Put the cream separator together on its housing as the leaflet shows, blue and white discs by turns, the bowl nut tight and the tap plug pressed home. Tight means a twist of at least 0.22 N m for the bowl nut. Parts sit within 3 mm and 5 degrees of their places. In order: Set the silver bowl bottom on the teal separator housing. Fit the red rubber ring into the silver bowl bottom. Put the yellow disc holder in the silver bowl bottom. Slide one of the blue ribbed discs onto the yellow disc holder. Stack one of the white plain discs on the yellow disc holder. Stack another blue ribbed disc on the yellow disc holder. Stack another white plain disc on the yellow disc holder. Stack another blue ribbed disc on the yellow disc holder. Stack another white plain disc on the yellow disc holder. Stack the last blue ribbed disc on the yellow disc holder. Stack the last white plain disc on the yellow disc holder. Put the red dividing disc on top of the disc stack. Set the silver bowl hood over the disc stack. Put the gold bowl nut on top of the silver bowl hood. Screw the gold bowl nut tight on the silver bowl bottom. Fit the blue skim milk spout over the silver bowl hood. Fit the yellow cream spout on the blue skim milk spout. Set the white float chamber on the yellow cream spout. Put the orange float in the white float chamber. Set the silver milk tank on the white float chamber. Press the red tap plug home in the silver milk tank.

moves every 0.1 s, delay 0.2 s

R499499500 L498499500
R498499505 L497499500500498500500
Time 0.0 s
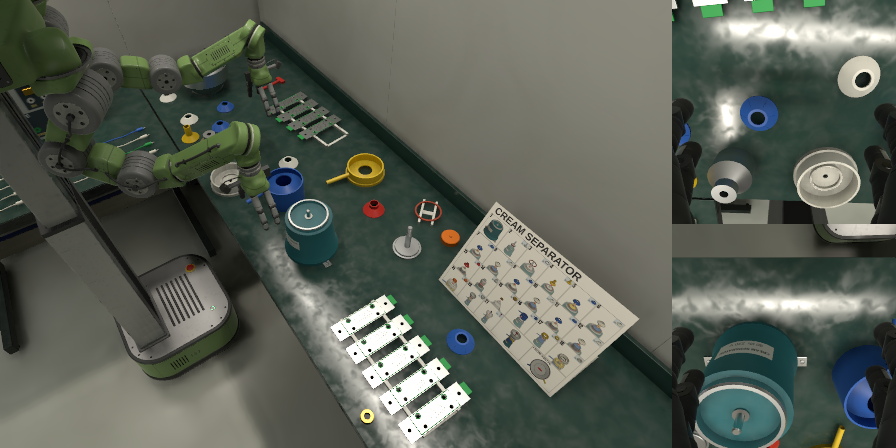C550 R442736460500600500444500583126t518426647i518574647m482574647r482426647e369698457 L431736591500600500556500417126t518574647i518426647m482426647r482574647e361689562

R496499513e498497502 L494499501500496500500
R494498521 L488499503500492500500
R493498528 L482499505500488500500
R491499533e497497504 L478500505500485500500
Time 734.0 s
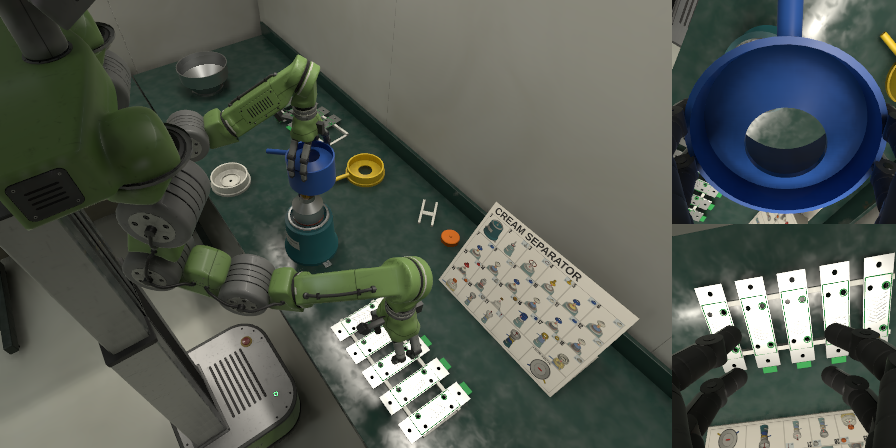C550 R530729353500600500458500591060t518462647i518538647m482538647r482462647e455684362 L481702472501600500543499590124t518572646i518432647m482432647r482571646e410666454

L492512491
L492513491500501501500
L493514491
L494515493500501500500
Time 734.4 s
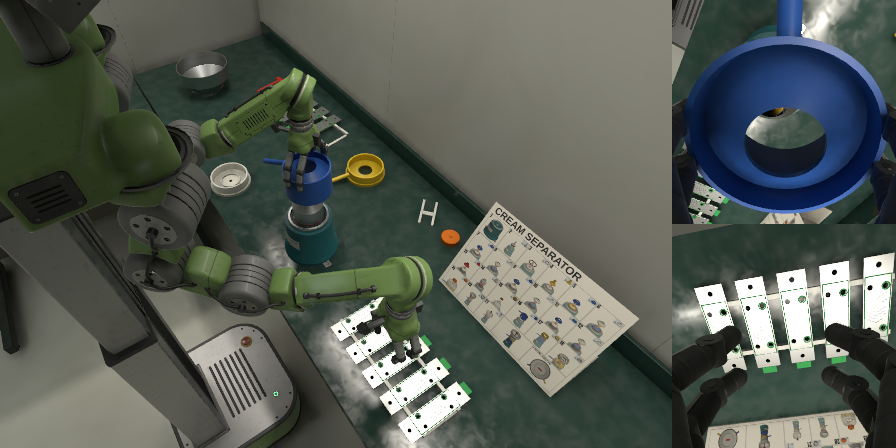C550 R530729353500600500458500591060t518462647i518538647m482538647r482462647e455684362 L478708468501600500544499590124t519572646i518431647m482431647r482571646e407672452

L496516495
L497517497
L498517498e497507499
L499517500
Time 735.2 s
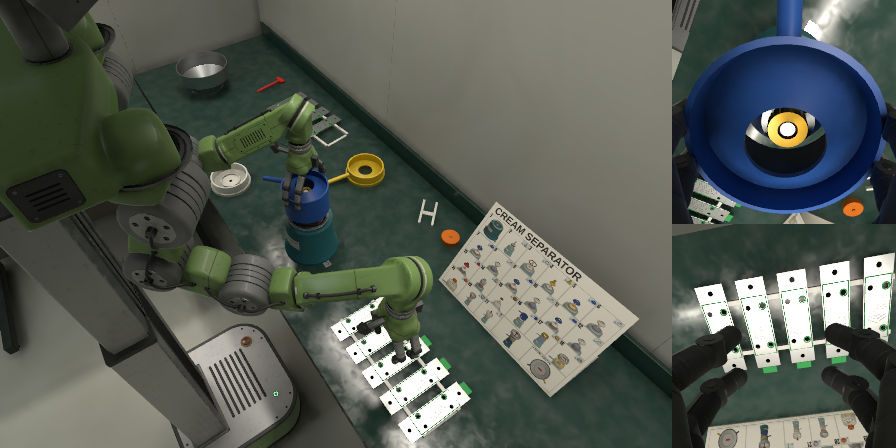C550 R530729353500600500458500591060t518462647i518538647m482538647r482462647e455684362 L476722464500600501545500589124t519572646i518431647m482431647r482571646e403681451

hold
L498499500
hold
hold
hold
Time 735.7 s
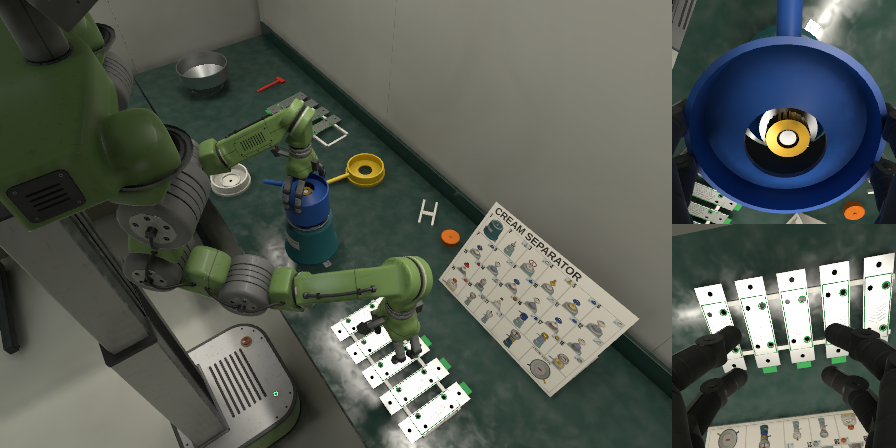C550 R530729353500600500458500591060t518462647i518538647m482538647r482462647e455684362 L476725464500600501545499589124t519572646i518431647m482431647r482571646e403683451

R498499501 L498499500
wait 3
L499502500500501500500
L499504501
L499506501
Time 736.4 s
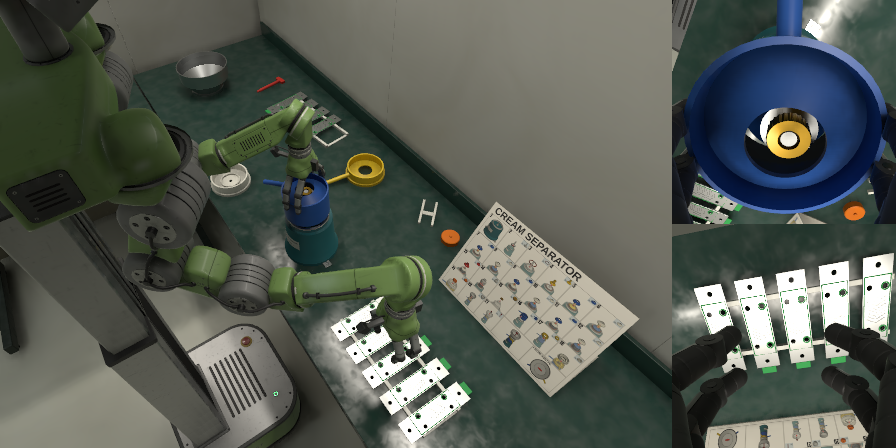C550 R530729353500600500458500591060t518462647i518538647m482538647r482462647e455684362 L476725464500600501545499589124t519572646i518431647m482431647r482571646e402683451

L499506501
L499506501
L499506501500501500500
hold
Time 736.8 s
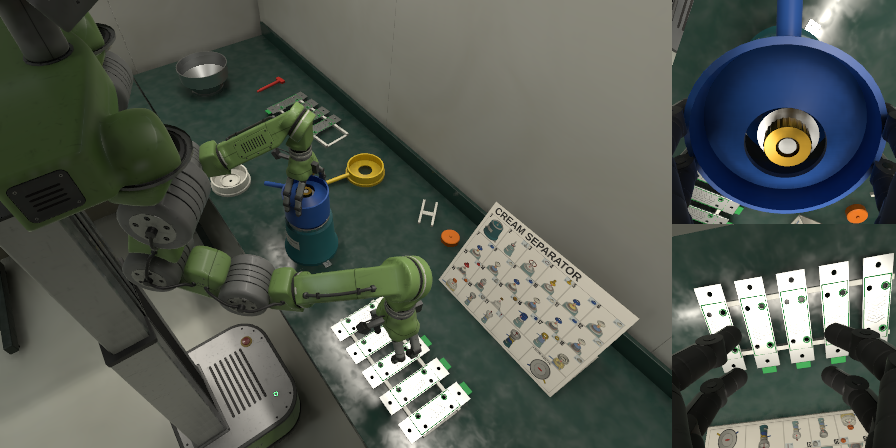C550 R530729353500600500458500591060t518462647i518538647m482538647r482462647e455684362 L476727464500600500546500589124t519572646i518431647m482431647r482571646e402684451

Lt499482504m500527504
hold
hold
L499500500
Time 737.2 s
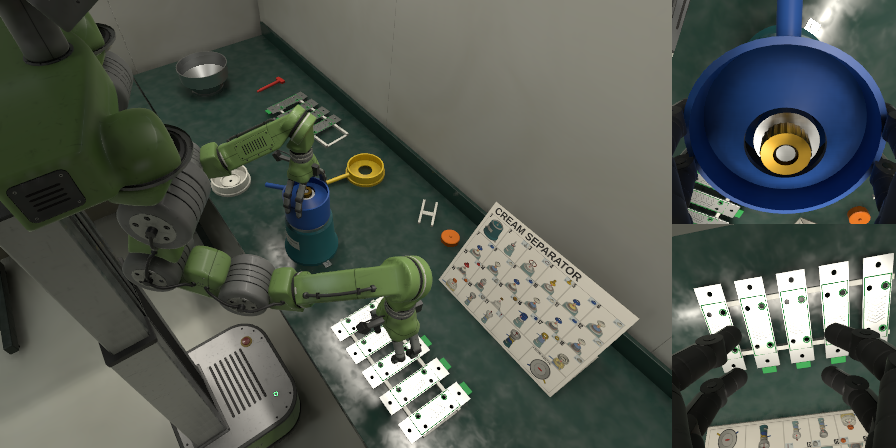C550 R530729353500600500458500591060t518462647i518538647m482538647r482462647e455684362 L476729464500600500547500588124t519571646i518431647m482431647r482570646e402685451

L499502500
L499503500
L499504500
L499505500
L498506500
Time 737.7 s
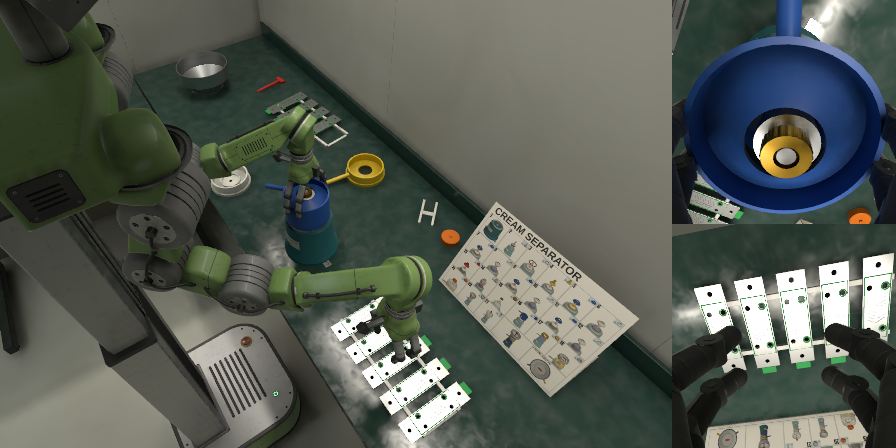C550 R530729353500600500458500591060t518462647i518538647m482538647r482462647e455684362 L476730464500600500547500588124t519571646i518431647m482431647r482570646e402685451

L498506500
L499505500
hold
hold
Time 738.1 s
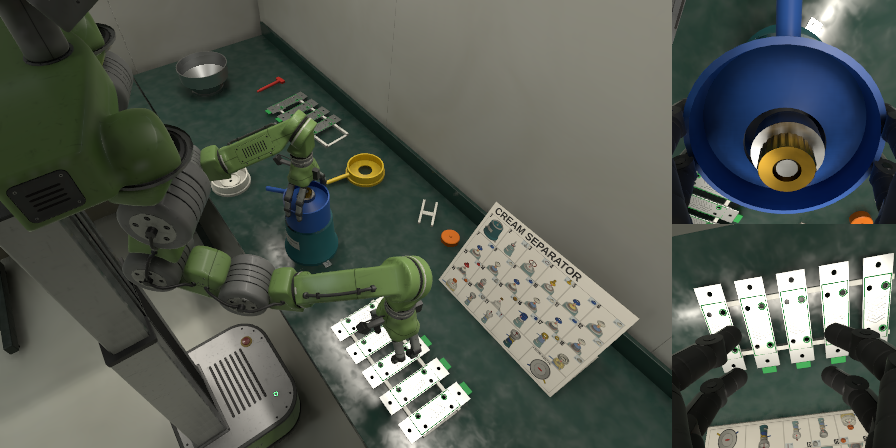C550 R530729353500600500458500591060t518462647i518538647m482538647r482462647e455684362 L476733464500600500547500588124t519571646i518431647m482431647r482570646e402687451

L498500500
hold
L498501500t500487504i500523505m500521505r500474505
Lt500496501i500508502m500507502r500491502
Lt500501500i500499500m500499500r500501500
Lt500501500i500499500m500499500
Lt500501501i500499501m500499501r500501501
Lt500501501i500499501m500498501r500501501
Lt500504499i500495499m500495499r500504499
Lt500511494i500489494m500490494r500510495
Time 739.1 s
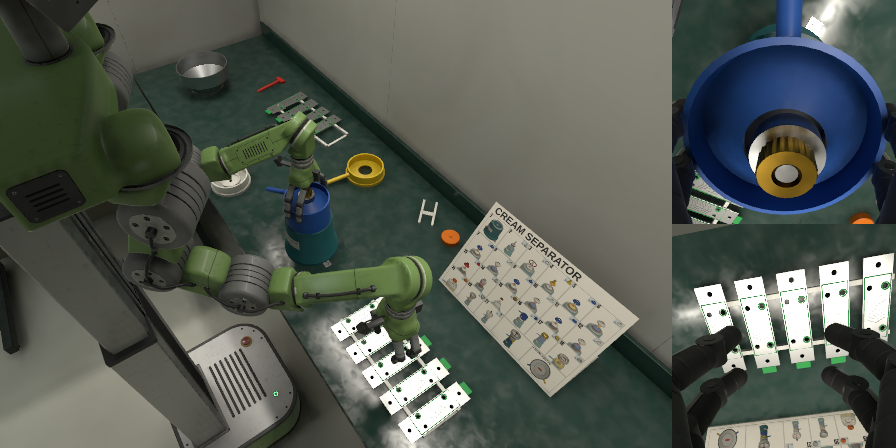C550 R530729353500600500458500591060t518462647i518538647m482538647r482462647e455684362 L476734464500600500547500588126t519575646i518427646m482427646r482574646e402687451

Lt500516488i500485490m500484489r500516489
Lt500512491i500488492m500488491r500513491
Lt500504496m500493495r500506495
Lt500499501m500498499
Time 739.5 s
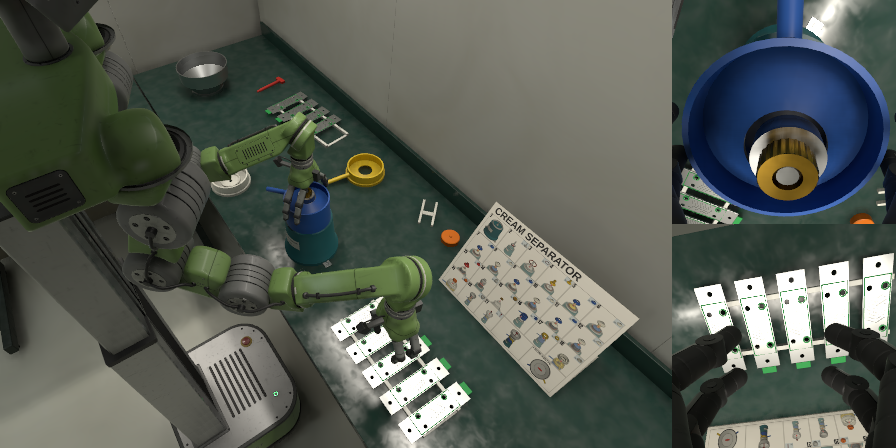C550 R530729353500600500458500591060t518462647i518538647m482538647r482462647e455684362 L476734464500600500547500588126t519588638i518415640m482415640r482586639e402687451

L499499500
hold
hold
Lr500500501
hold
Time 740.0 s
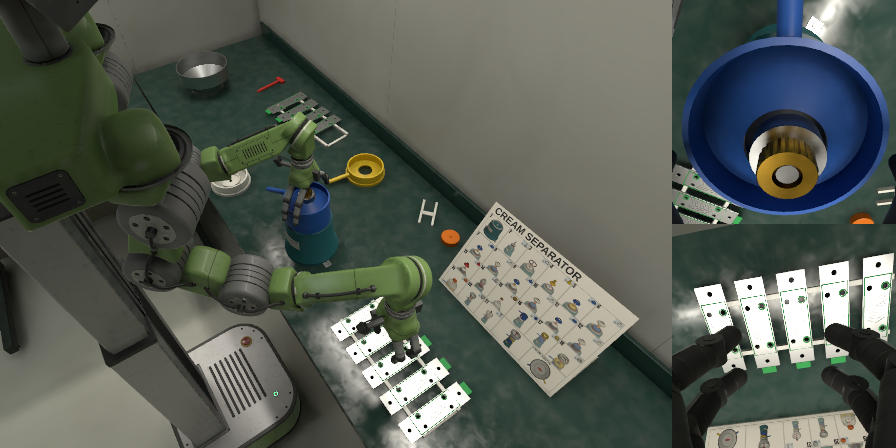C550 R530729353500600500458500591060t518462647i518538647m482538647r482462647e455684362 L476734464500600500547500588126t519589637i518411637m482411637r482589637e402687451

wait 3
L499492500
L499485500
L499481500
L499481500
L499480500e502486500
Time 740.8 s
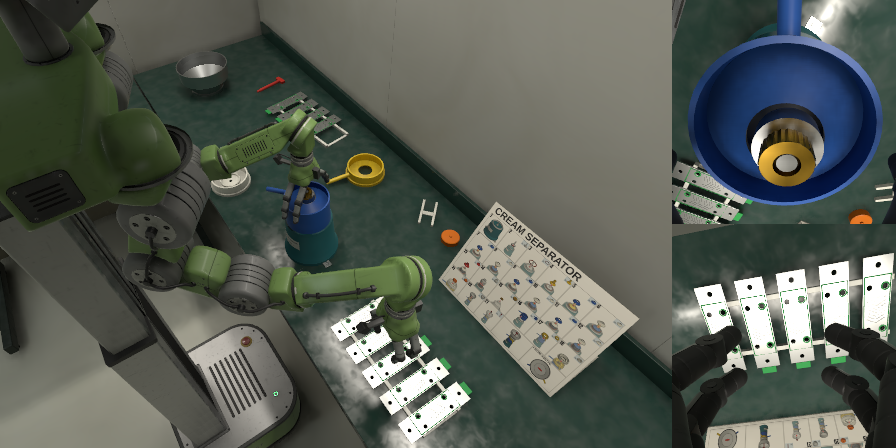C550 R530729353500600500458500591060t518462647i518538647m482538647r482462647e455684362 L477731464500600501547499588126t519589637i518411637m482411637r482589637e402686451

L499480500
L499480500
L498481500
L498480500
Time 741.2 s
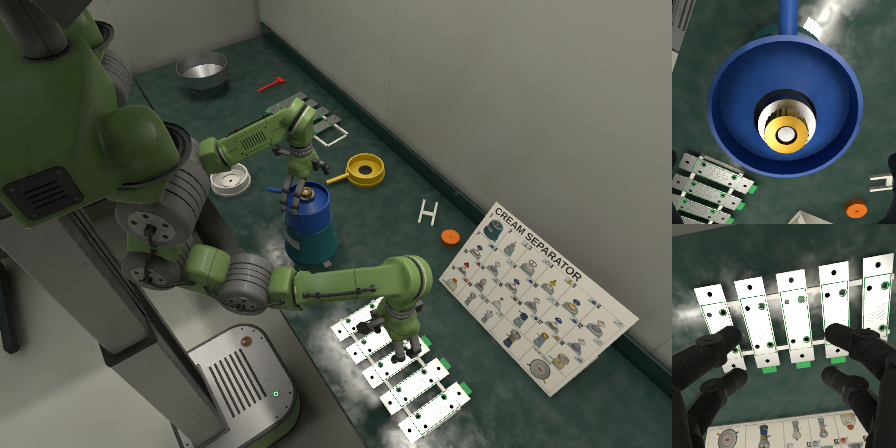C550 R530729353500600500458500591060t518462647i518538647m482538647r482462647e455683362 L477723464500600500547499588126t519589637i518411637m482411637r482589637e403681451

L498480500
L499482500
L499485501
L498491501
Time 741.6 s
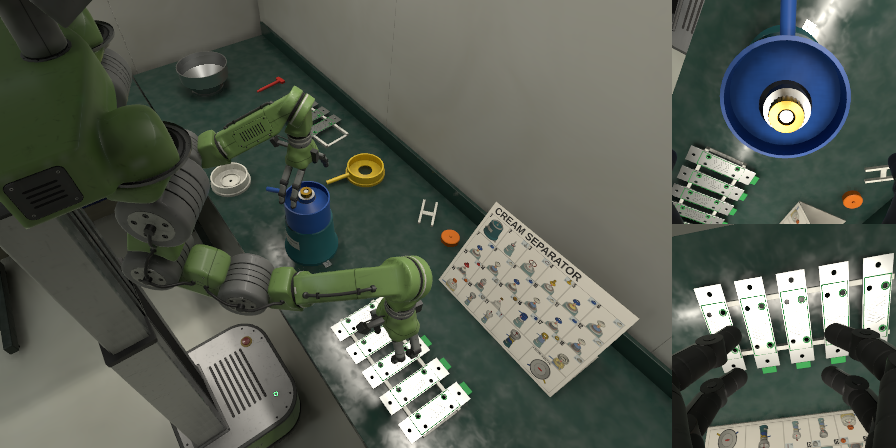C550 R530729353500600500458500591060t518462647i518538647m482538647r482462647e455683362 L477715464500600500547500588126t519589637i518411637m482411637r482589637e404676451

L498496501
hold
hold
hold
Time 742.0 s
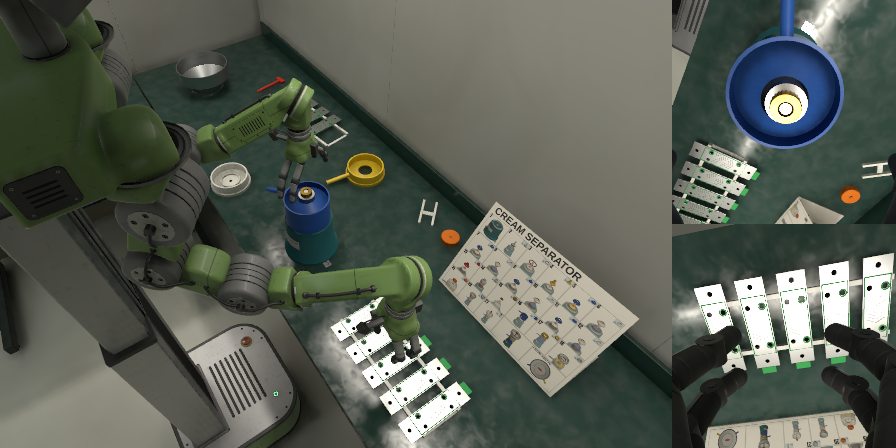C550 R530729353500600500458500591060t518462647i518538647m482538647r482462647e455683362 L476711464500600500547500588126t519589637i518411637m482411637r482589637e404673451

R499497500 L498498500
B506503500
B516508500
R499500502 B528515501
B537520501
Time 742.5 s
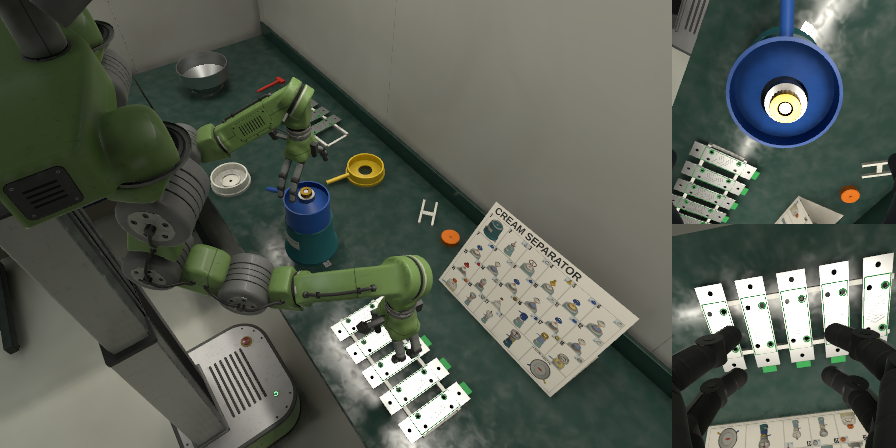C550 R530729353500600500458500591060t518462647i518538647m482538647r482462647e456683362 L477710464500600501547499588126t519589637i518411637m482411637r482589637e405673452

B545525501
B551527501
B553528501
B552527501
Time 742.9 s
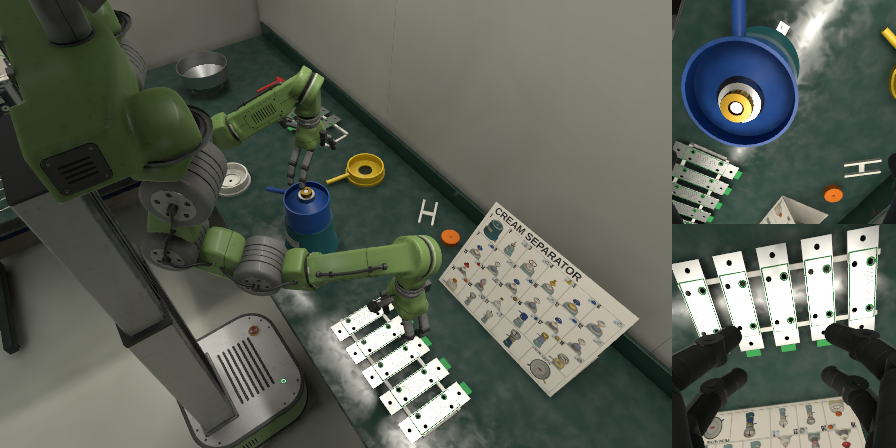C550 R537729368500600500458500591060t518462647i518538647m482538647r482462647e463683377 L484710479500600501547499588126t519589637i518411637m482411637r482589637e412673466

B548526501
B542523501
B534518501
B524512501
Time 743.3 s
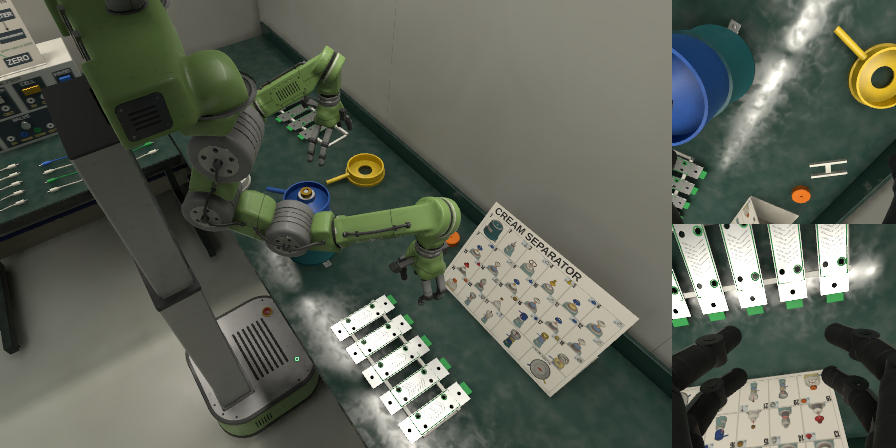C550 R550729391499600500458500591060t518462647i518538647m482538647r482462647e475683398 L496711502500600500547500589126t519589637i518411637m482411637r482589637e423673487

B512506501
hold
L498498495
hold
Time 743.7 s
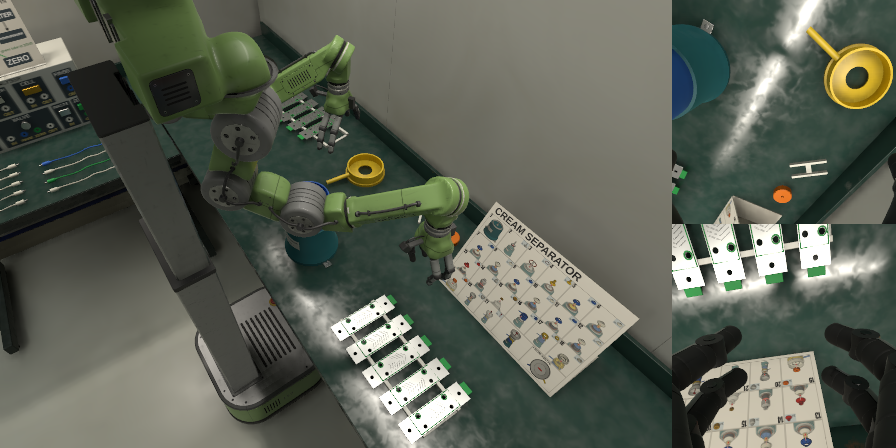C550 R556729402500600499457500590060t518462647i518538647m482538647r482462647e480683409 L501711513500600500546500589126t519589637i518411637m482411637r482589637e429673498

hold
hold
hold
hold
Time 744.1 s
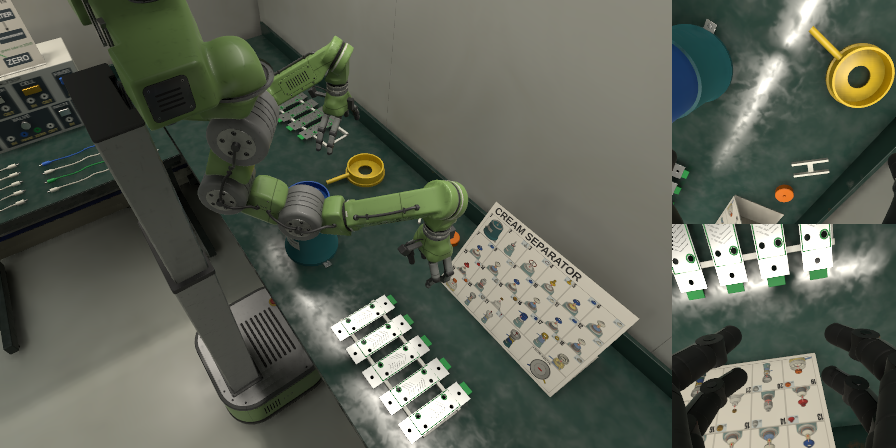C550 R555729400500600500458500591060t518462647i518538647m482538647r482462647e480683409 L500710511500600501546499589126t519589637i518411637m482411637r482589637e429673498

hold
hold
hold
R499500500 L499500500
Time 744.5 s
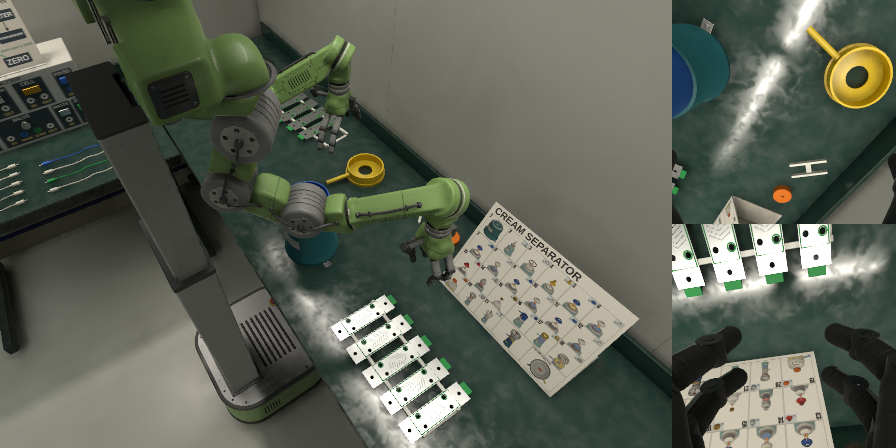C550 R555729402500600500457500590060t518462647i518538647m482538647r482462647e480683409 L501711512500600500546500589126t519589637i518411637m482411637r482589637e429673498

R499505501e501505500 L499505501e501505500
R499512501e501513500 L499513501e501513500
R499519501e500520500 L499520501e500520500
R499524500e500524500 L499525500e500524500
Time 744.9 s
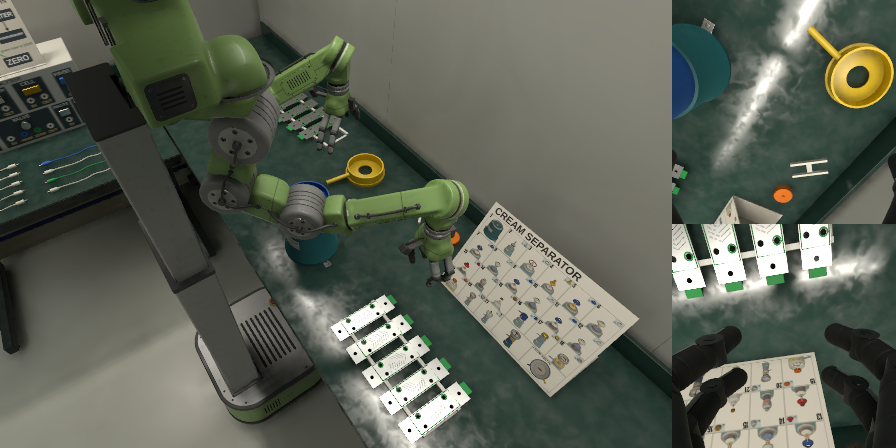C550 R555730401500600500458500591060t518462647i518538647m482538647r482462647e480684409 L501711512500600501546499589126t519589637i518411637m482411637r482589637e429673498

R499527500e500525500 L498527500e500527500
R498526499e500525500 L498526499e500527500
R498523500e500524500 L499523500e501524500
R499522500e501524500 L499522500e501523500
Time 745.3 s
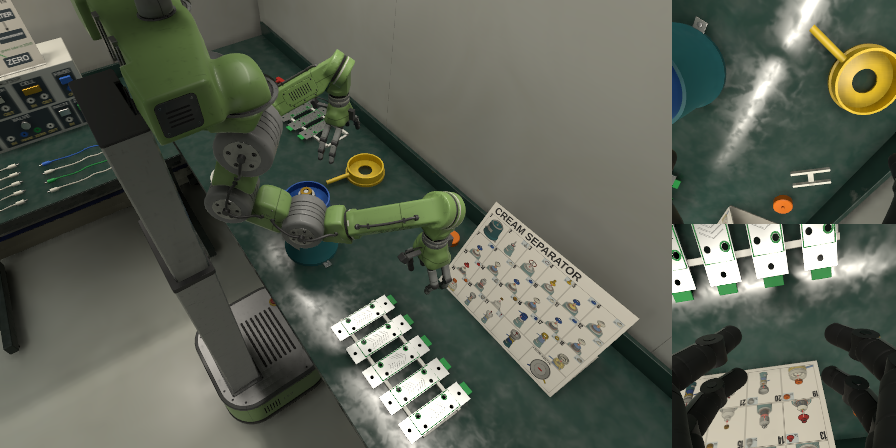C550 R555740401500600500457500590060t518462647i518538647m482538647r482462647e480693409 L501722512500600500546500589126t519589637i518411637m482411637r482589637e429683498

R499522501e501523500 L498522501e500523500
R499522501e500523500 L498522501e500523500
R498520500e500522500 L499521500e501521500
R499515500e501519500 L499516500e501517500
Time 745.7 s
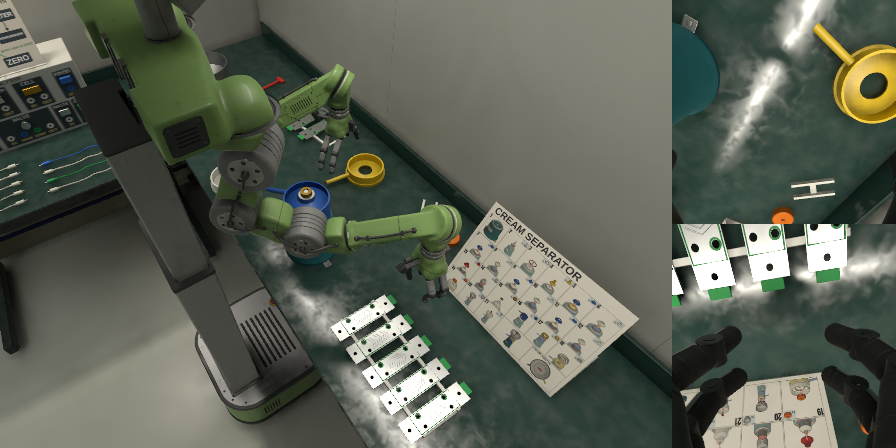C550 R555750401500600500457500591060t518462647i518538647m482538647r482462647e480703409 L501731512500600500546500589126t519589637i518411637m482411637r482589637e429693498

R499508500e501511500 L499508500e502511501
hold
R498499500
hold
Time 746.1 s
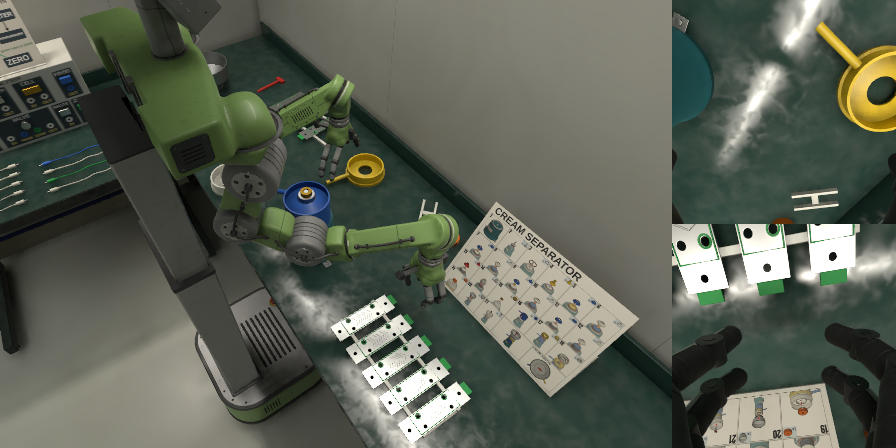C550 R555756401500600500457500591060t518462647i518538647m482538647r482462647e480711409 L501738512500600500546500589126t519589637i518411637m482411637r482589637e429700498

hold
R499501508500499500500t500499500i500501500m500501500r500499500 L503501507500499500500
R499502517t500494500i500507500m500507500r500494500 L507503515500497500500
R499503525500498500500t500492500i500508500m500508500r500492500 L512505522500495500500e513497509
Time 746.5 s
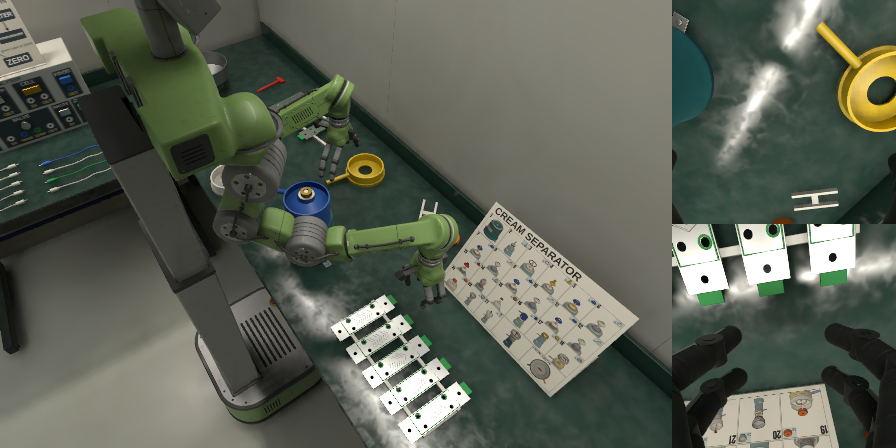C550 R555756401500600500457500591060t518462647i518538647m482538647r482462647e480710409 L501738512500600500546500589126t519589637i518411637m482411637r482589637e429701498

R498503530500498500500 L515506527500494500500
R498503533500497500500 L516507529500494499500
R498503535 L516508529500494499500
R498503535501498500500 L516506528500494499500
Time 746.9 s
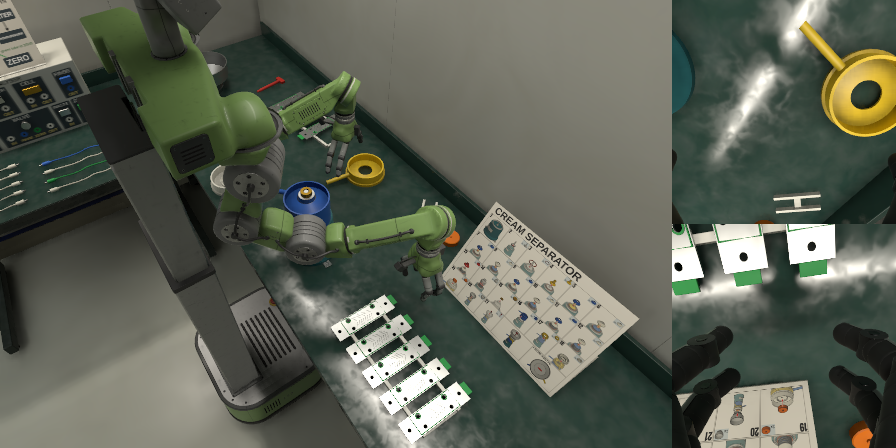C550 R555758410500600500455500589074t518455647i518545647m482545647r482455647e480711411 L506740520499600500541500591126t519589637i518411637m482411637r482589637e435699501

R498503534501497499500 L515506527500494499500
R498503532501497500500 L514509526501493499500
R498503532500497500500 L512512525501494499500
R499504532500497500500 L511515521501495499500
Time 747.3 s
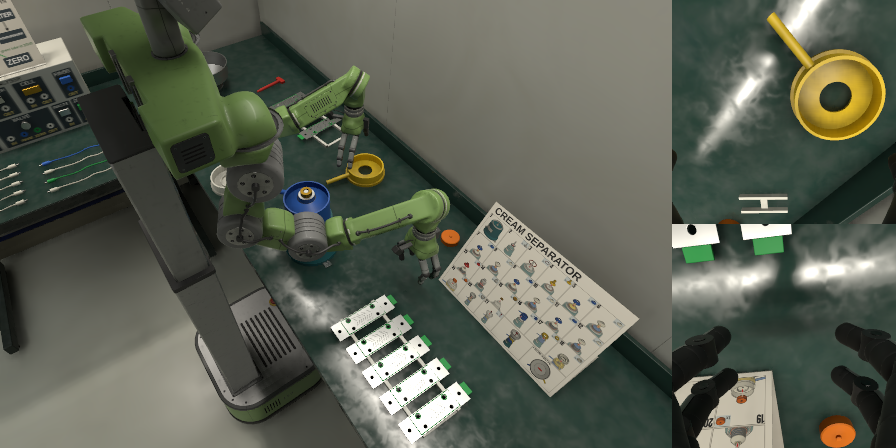C550 R555759425500600500452500588076t518454647i518546647m482545647r482454647e480713414 L513743531499600499533501594126t519589637i518411637m482411637r482589637e443700507

R502505531 L510517518501496499500
R508505528501498500500 L508520513500497499500
R513506524 L507521510500497499500
R518505520501499499500 L507521508
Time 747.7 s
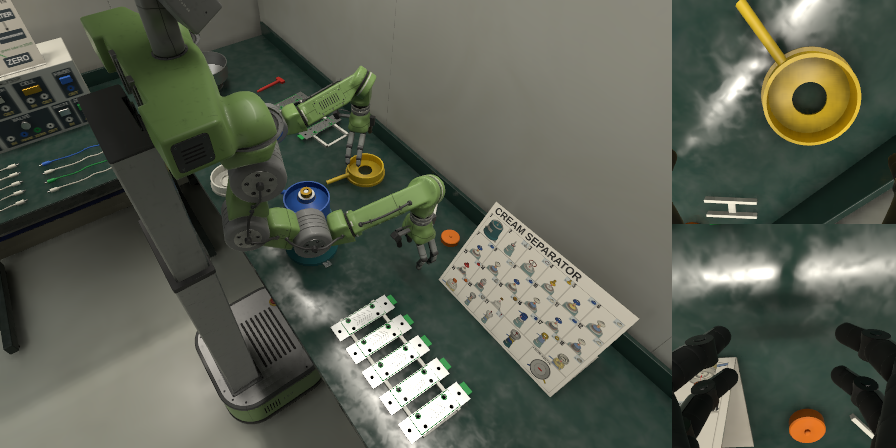C550 R555761438499600499449500586076t518454647i518546647m482545647r482454647e482714418 L518749541499600500526500597126t519589637i518411637m482411637r482589637e448701512

R520505518501499499500 L507520508501498499500
R521505516 L505520509501497499500
R522505516 L504520509500497499500
R522505517500499499500 L504518508500498499500
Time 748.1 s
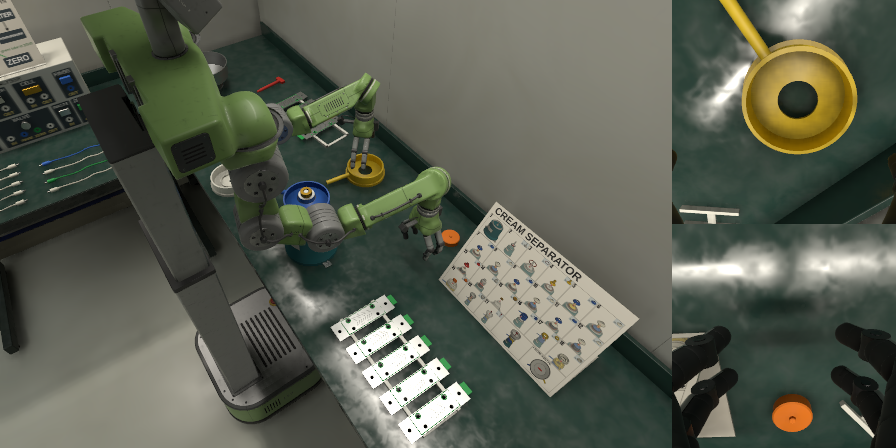C550 R562764447499600500447500585076t518454647i518546647m482545647r482454647e490713422 L522758545499600500523500597126t519589637i518411637m482411637r482589637e451703514

R522505517 L504514507
R522505517501499499500 L502508504500499499500
R522505517501499499500
R522504516
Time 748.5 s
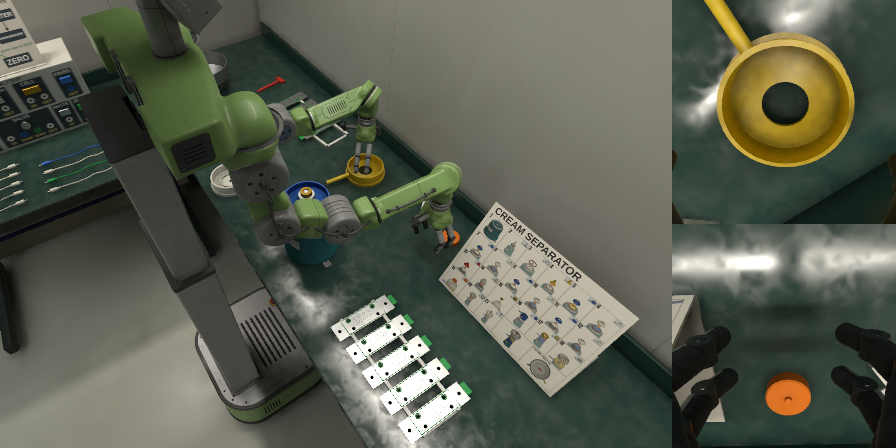C550 R571767454499600499446500584076t518454647i518546647m482545647r482454647e500711427 L524766548499600500520500598126t519589637i518411637m482411637r482589637e454705516

R523505515500499499500
R523505515
R522504515501499499500
R518503513501499499500
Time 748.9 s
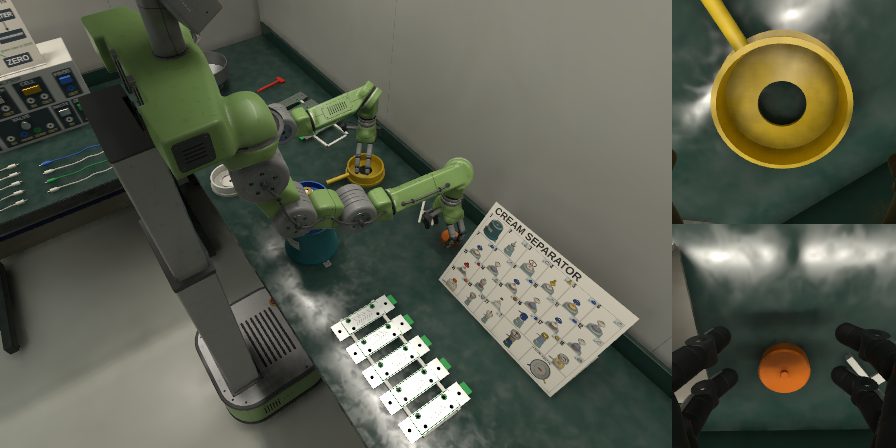C550 R581769461499600500445500584076t518454647i518546647m482545647r482454647e510706432 L524767548500600500519500598126t519589637i518411637m482411637r482589637e454705516

R514503509
R507502504
hold
hold
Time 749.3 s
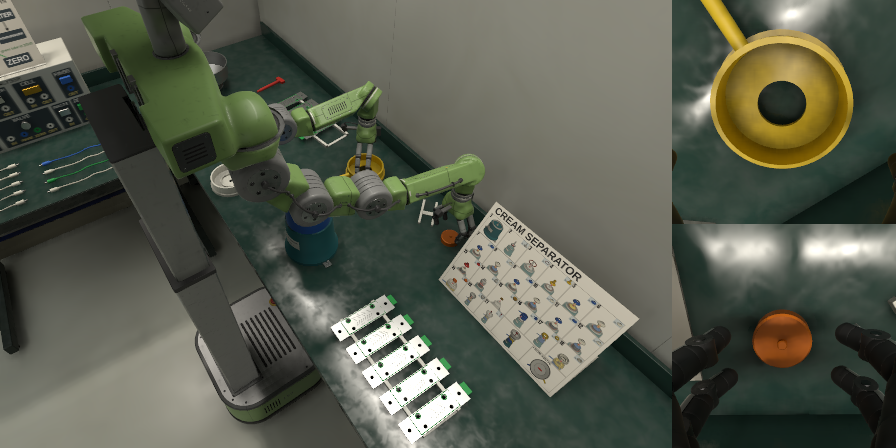C550 R589772467499600500444500583076t518454647i518546647m482545647r482454647e519699437 L524767549500600500519500598126t519589637i518411637m482411637r482589637e454705516

hold
R499504500t500503500i500498500m500498500r500502500 L498506499
R500510500500499499500i500496500m500496500r500504500 L499512499501500500500
R500514499t500508499i500488499m500488499r500512499 L499515498
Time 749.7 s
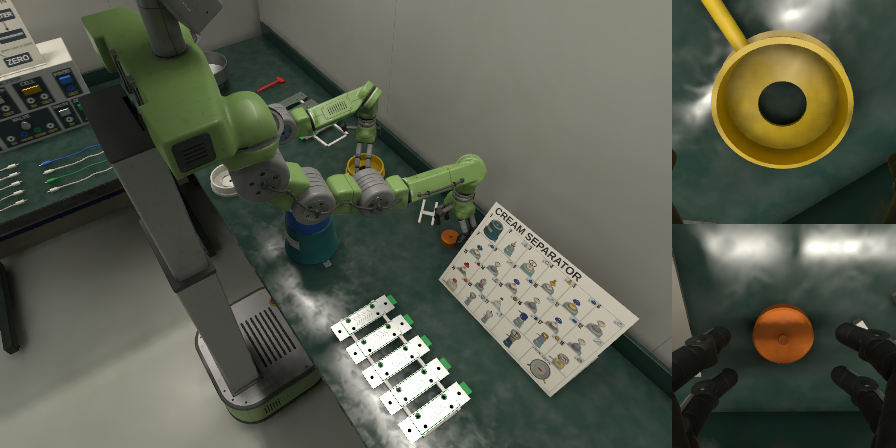C550 R590772467500600500444500583076t518454647i518546647m482545647r482454647e519699437 L524767548500600500519500598126t519589637i518411637m482411637r482589637e453705516

R500512499t500501500i500498500m500498500r500502500 L499514498
R499511499i500502500m500502500r500498500 L499514498
R499509499 L499513499
R499508499 L498511499
